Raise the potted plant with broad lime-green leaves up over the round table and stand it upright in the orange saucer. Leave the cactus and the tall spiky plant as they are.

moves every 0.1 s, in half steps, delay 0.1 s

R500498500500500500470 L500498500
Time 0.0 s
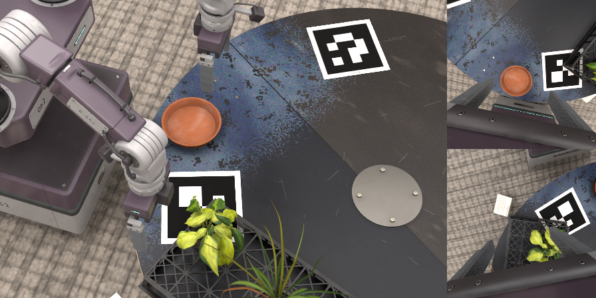C558 R473810402500600500528500596110e422720433 L501806493500600500472500404110e449721524

R498500502502504500500 L502498506500498500500
R496504502506508500500 L506500516500496500500
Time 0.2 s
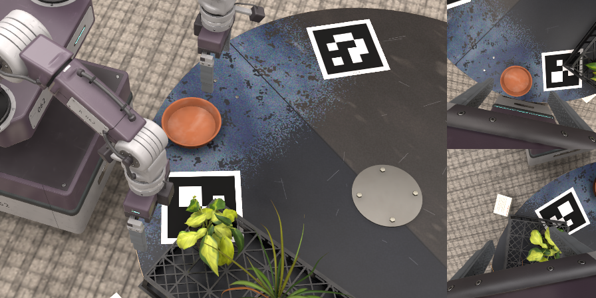C558 R473810402500600501529500596096e422720433 L502806493500600500472500404110e449721524

R496510502512518498500 L514500530500492500500
R496516502518530498500 L524498546500486500500
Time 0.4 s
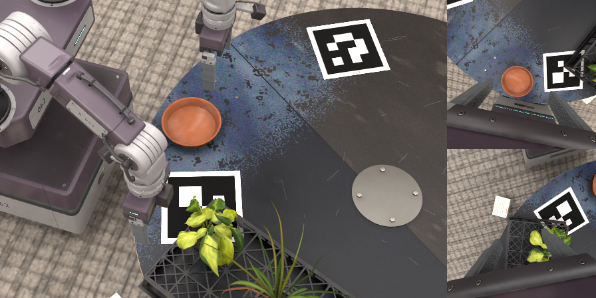C558 R472811402500600505534496594080e422721432 L503806496500600500475500403110e449721525

R494522502526538498500 L530498562500482500500
R492526500530546500500 L532498576500478500500
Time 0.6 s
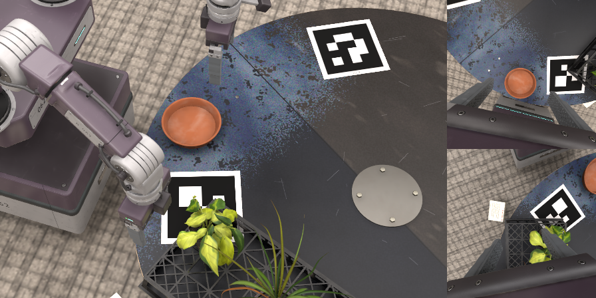C558 R472814403502599513547487588080e422723428 L506806502500600500481500402110e451721528

R494526500532550500500 L530498576500478500500
R494526500534550500500 L524498570500480500500
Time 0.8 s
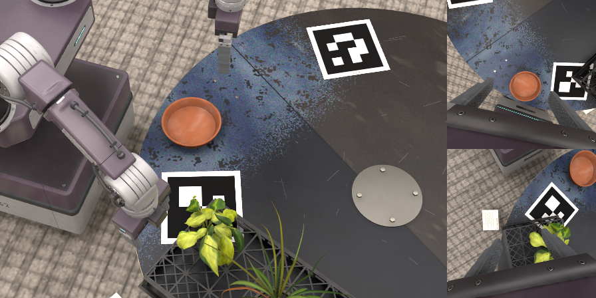C558 R471816402504598521558480579080e422725426 L509806509500600500488500401110e452721530

R494528498534550498500 L516498556502486498500
R496528496532550498500 L510498538502490498500
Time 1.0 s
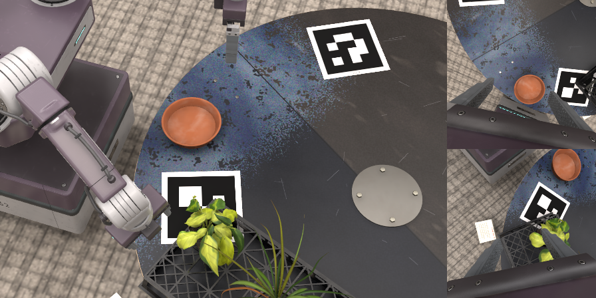C558 R470820402511593535574469560080e422730419 L512806517500600499495499400110e453720535

R498528496532550500500 L506498520
R498528494534550502500 L502498508500498500500
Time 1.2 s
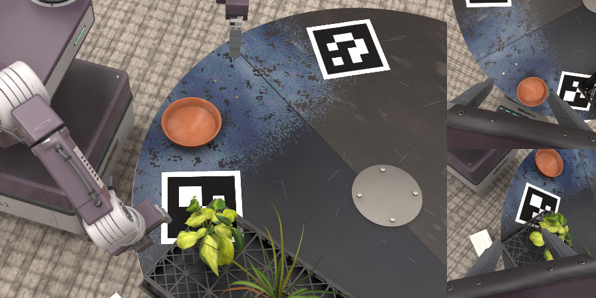C558 R470822402516590541581465546080e421731417 L512806519500600500497500400110e453720535

R498528494534550502500
R498526496534550500500
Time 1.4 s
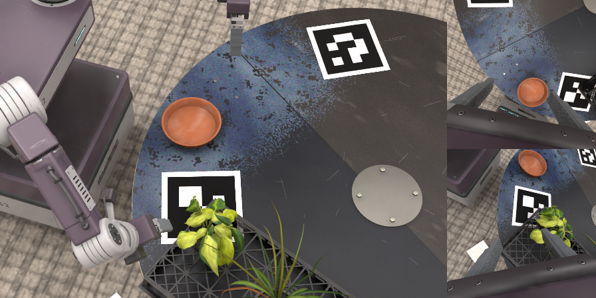C558 R470825401523584548589461525080e420735412 L512806519500600500498500400110e453720536

R500526496536548500500
R502528496536548502500
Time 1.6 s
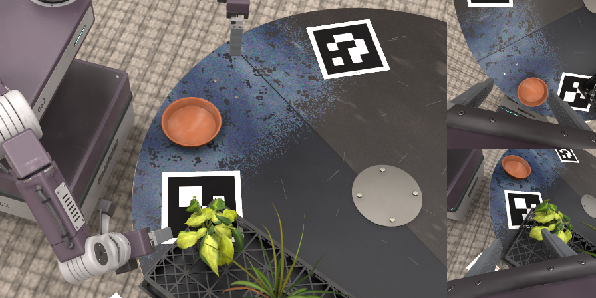C558 R470828401532578554591459504080e418738408 L512806519500600500498500400110e453720536

R504530496536548504500
R506530498536548504500 L500500502
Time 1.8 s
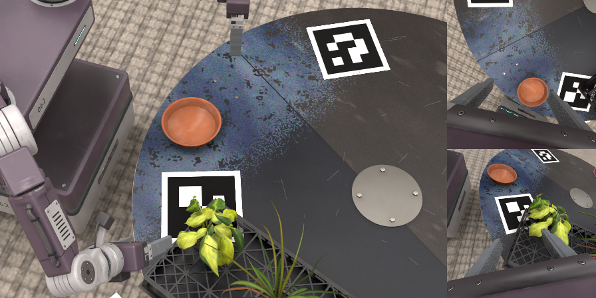C558 R471832400543569558590463477080e415745402 L512806519500600500498500400110e453720536

R506530498536548504500
R508532498536546504500
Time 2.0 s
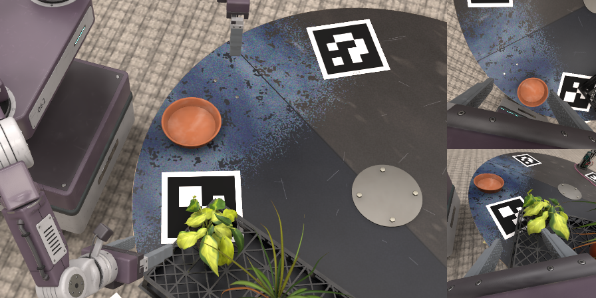C558 R472836400553562558585468457080e414749399 L512806519500600500498500400110e453720536

R510534498538546504500
R512536500538546504500
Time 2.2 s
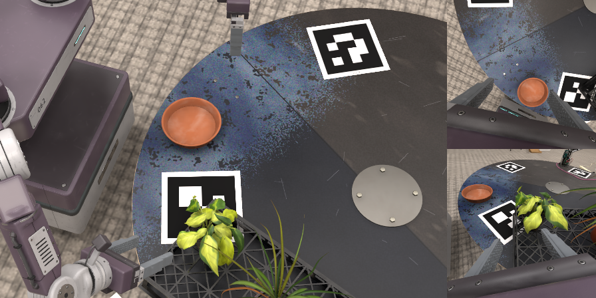C558 R473840399561555557576477440080e412753397 L512806519500600500498500400110e453720536

R510534502536542504500
R510532502532538504500
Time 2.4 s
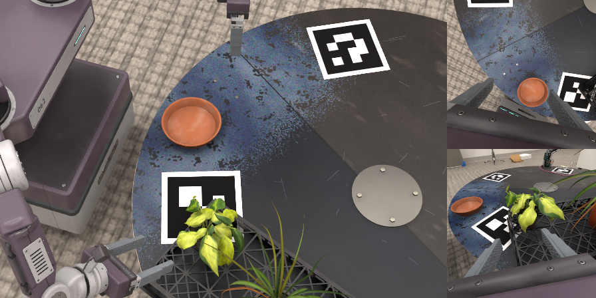C558 R474844400569548554566488426080e411758395 L512806519500600500498500400110e453720536

R508526502524530504500
R506516504516520502500
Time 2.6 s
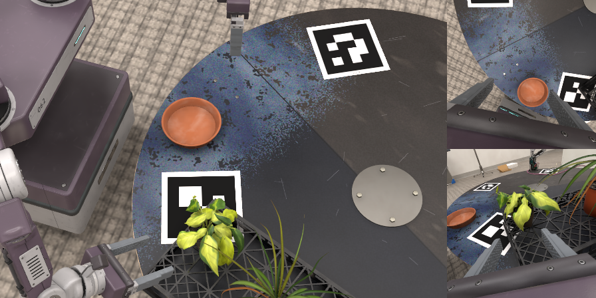C558 R475846400574545551559495419080e411760394 L512806519500600500498500400110e453720536

R502508504508510502500
hold
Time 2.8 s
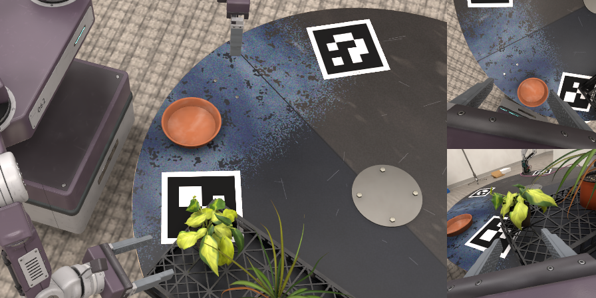C558 R475848400576543548554500416080e411762394 L512806519500600500498500400110e453720536

R500498500500500500500
R500498500
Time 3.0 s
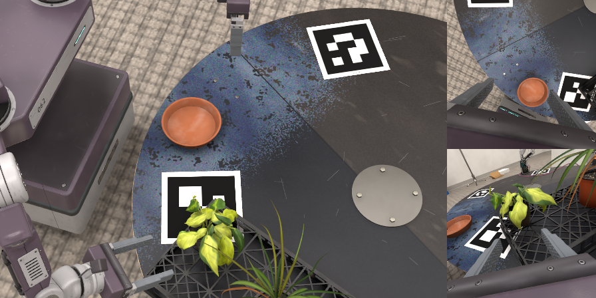C558 R475848400576543548553500415080e411762394 L512806519500600500498500400110e453720536

hold
hold
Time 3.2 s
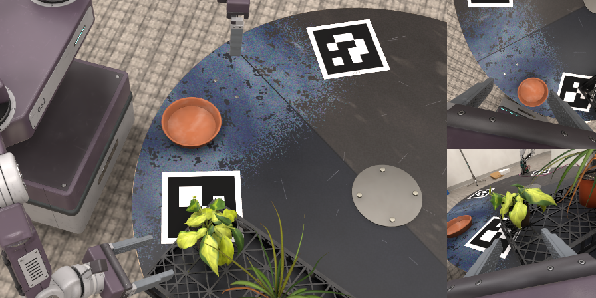C558 R475848400576543548554500416080e411763394 L512806519500600500498500400110e453721536

hold
R500496502
L498496502
R500496502
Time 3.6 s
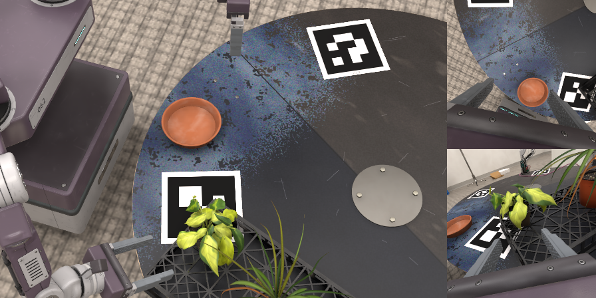C558 R475848400576543548554500416080e411762394 L512806519500600500498500400110e453720536

hold
hold
hold
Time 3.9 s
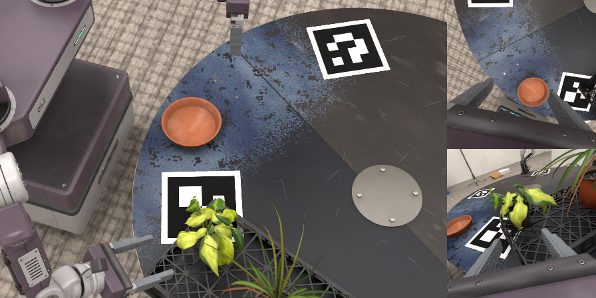C558 R475848400576543548554500416080e411762394 L512806519500600500498500400110e453720536

R504498502
R510500506
R520504512
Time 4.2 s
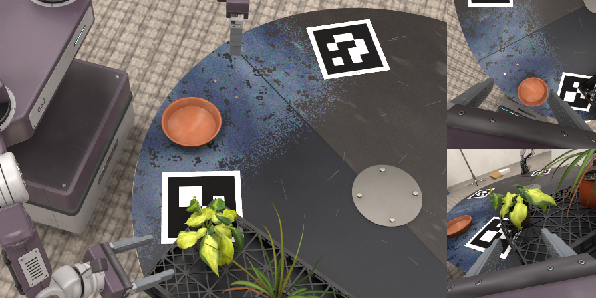C558 R476848400576543548554500416080e411762394 L512806519500600500498500400110e453720536

R528508516
R538512522500502500500
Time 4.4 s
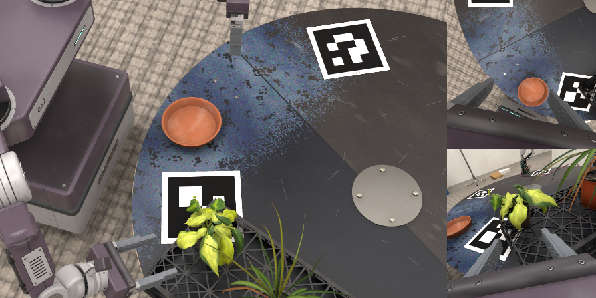C558 R479849402576543549554500416080e414763395 L512806519500600500498500400110e453720536

R542512528
R544512530
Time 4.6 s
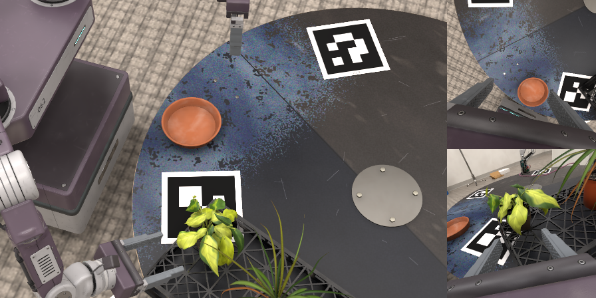C558 R482850403576543548553500415080e415764396 L512806519500600500498500400110e453720536

R544512528
R540510526
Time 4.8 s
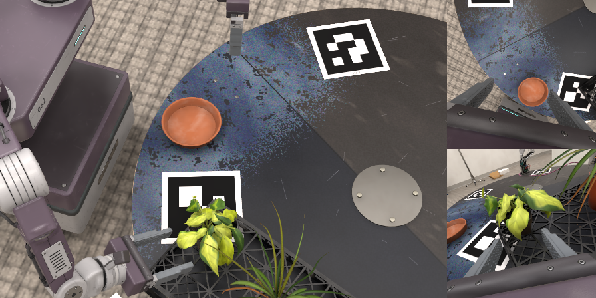C558 R486851406577543548553500415080e419765398 L512806519500600500498500400110e453720536

R534508522
R530506518
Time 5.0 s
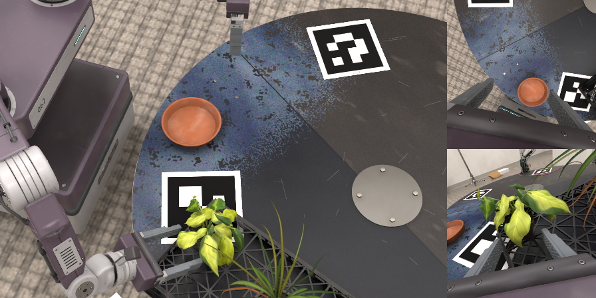C558 R492853410577543548553500415080e423767401 L512806519500600500498500400110e453720536

R526506516
R522504514
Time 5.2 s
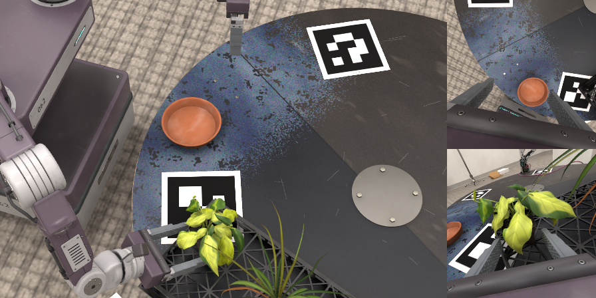C558 R495854412577543548553500415080e425768402 L512806519500600500498500400110e453720536

R518502512500500498500
R512502510
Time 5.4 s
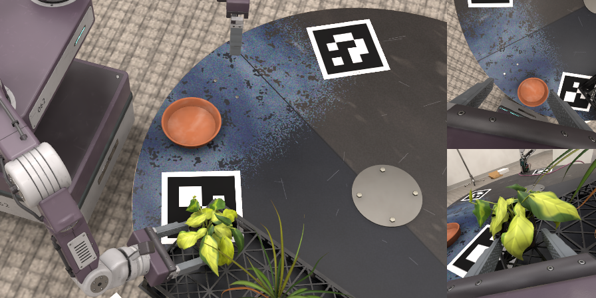C558 R497854413577543548553500415080e427769403 L512806519500600500498500400110e453720536

R508502506
hold
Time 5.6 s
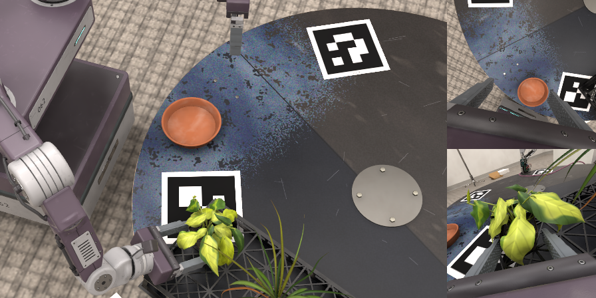C558 R498855414577542548553500415080e427770403 L512806519500600500498500400110e453720536

hold
R500498500500500500496
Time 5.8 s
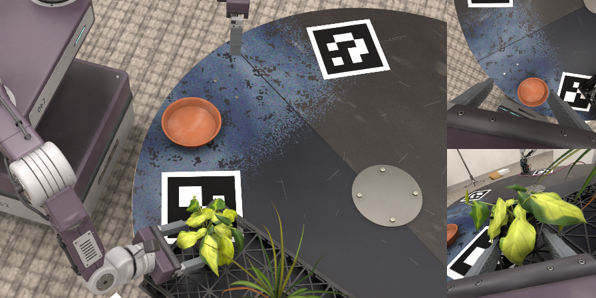C558 R499855414577542548553500415080e427770403 L512806519500600500498500400110e453720536

hold
hold
R498498502500500500496
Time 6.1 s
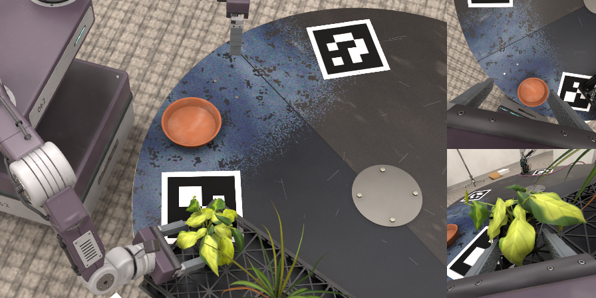C558 R499855414577542548553500415076e427770403 L512806519500600500498500400110e453720536

hold
R500496500500500500496
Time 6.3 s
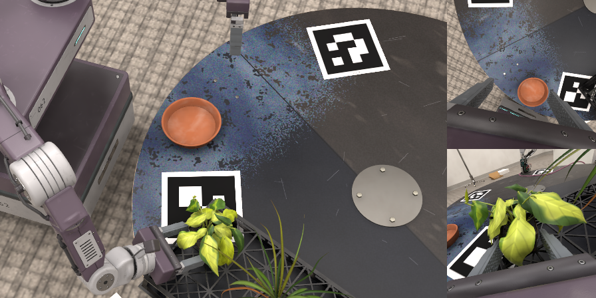C558 R499855414577542548553500415072e427770403 L512806519500600500498500400110e453720536

hold
R500498500500500500496
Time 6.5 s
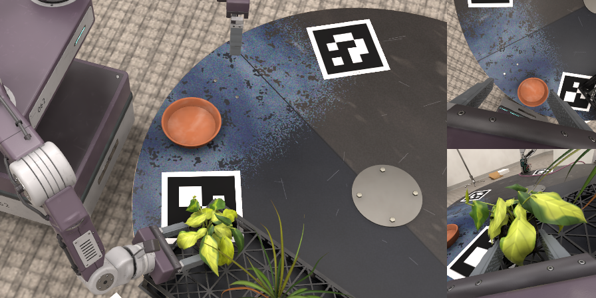C558 R499855414577542548553500415068e427770403 L512806519500600500498500400110e453720536

hold
R500498500500500500496
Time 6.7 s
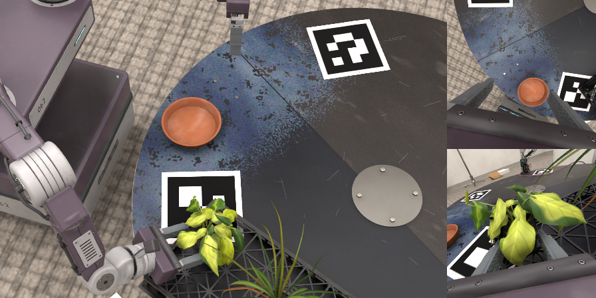C558 R499855414577542548553501415064e427770403 L512806519500600500498500400110e453720536

hold
R498498500498500500496
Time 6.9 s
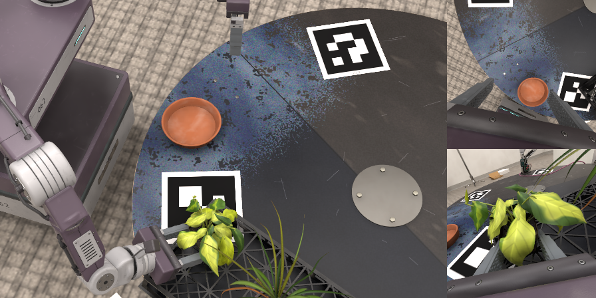C558 R499855414577542549553501415060e427770403 L512806519500600500498500400110e453720536

hold
R500498502500502500496
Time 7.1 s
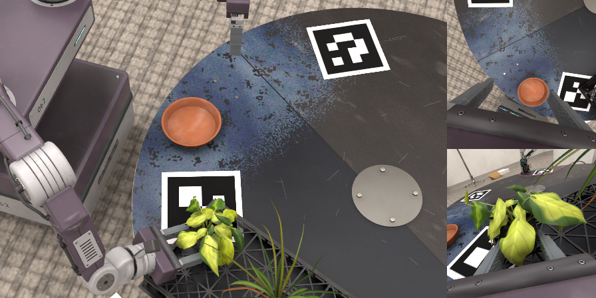C558 R499855414577542548553500415060e427769403 L512806519500600500498500400110e453720536

hold
hold
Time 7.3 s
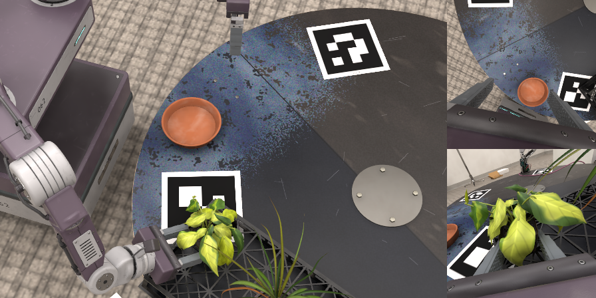C558 R499855414577542548552500415060e427769404 L512806519500600500498500400110e453720536

hold
R492490504
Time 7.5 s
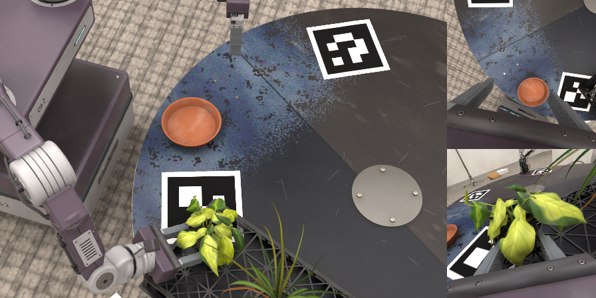C558 R499855414577542548552500415060e427769404 L512806519500600500498500400110e453720536

R482478510
R470462522500498498500
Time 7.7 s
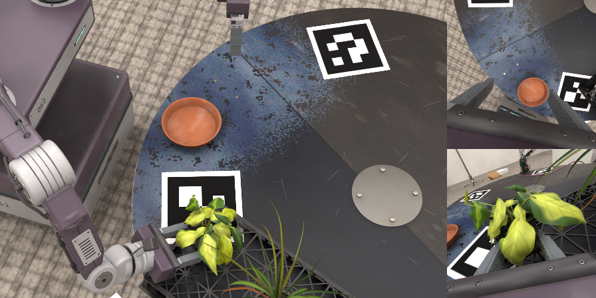C558 R497853415577543547552500415060e427767403 L512806519500600500498500400110e453720536

R462450536500496498500
R456438552500492500500
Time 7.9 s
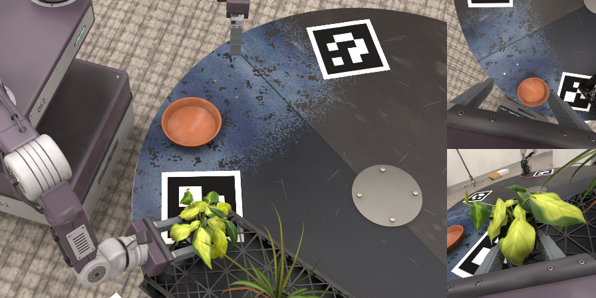C558 R494850417577542548553500415060e426764403 L512806519500600500498500400110e453720536

R454434566500488500500
R458436580502486500500
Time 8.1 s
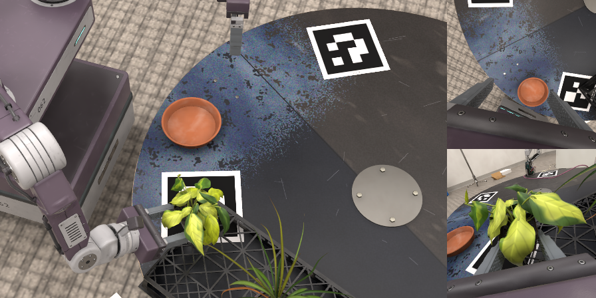C558 R488842425575543550555499417060e425752406 L512806519500600500498500400110e453720536

R465442588502484500500
R473448596502480498500
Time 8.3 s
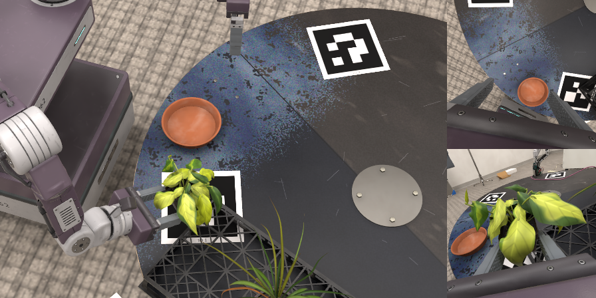C558 R485836433573543553559500419060e424745409 L512806519500600500498500400110e453720536

R479456602502478498500
R485466608502478498500
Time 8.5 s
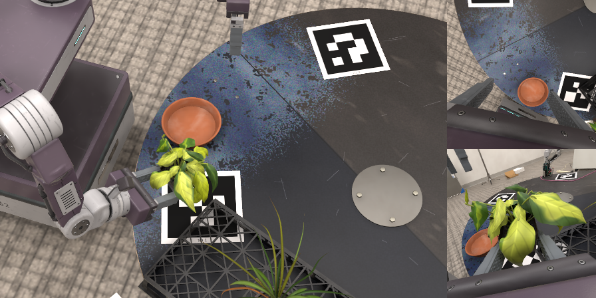C558 R483833441570543557564500423060e425742411 L512806519500600500498500400110e453720536

R491476610502476500500
R499484612502476500500
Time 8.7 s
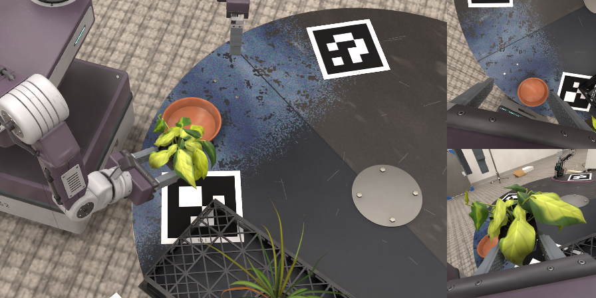C558 R482830452566543562569500428060e427739416 L512806519500600500498500400110e453720536

R503492612502474498500
R507502610500474498500
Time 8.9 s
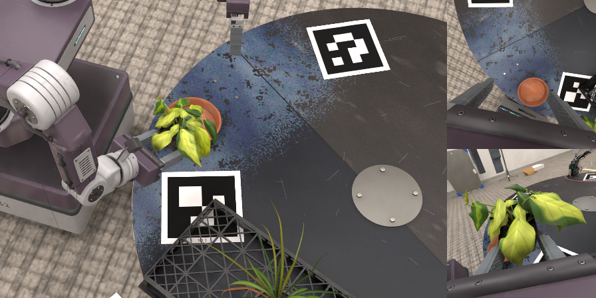C558 R482829464560543568575500434060e431737422 L512806519500600500498500400110e453720536

R509514608500476498500
R513526604502478500500
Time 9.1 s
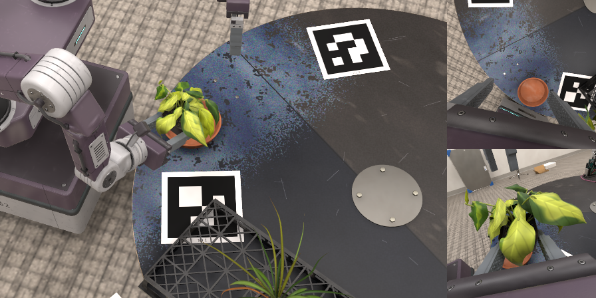C558 R483830478552543574582500443060e438738432 L512806519500600500498500400110e453720536

R513538598502478500500
R513554588500480498500
